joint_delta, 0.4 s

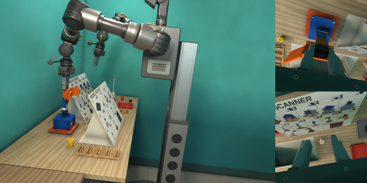R joints 120 38 -115 127 -70 3 -4, 477 -252 361, 21 1 -98, 1 -100 0, 42. L joints 105 11 -119 90 -64 14 -10, 552 112 261, 0 0 -100, 1 -100 0, 27. Torso joints 849. Base. Camera 120 1257 546, 2 -97 -23, -99 -4 10

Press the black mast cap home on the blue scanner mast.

L504500502500497504500473 B500500500
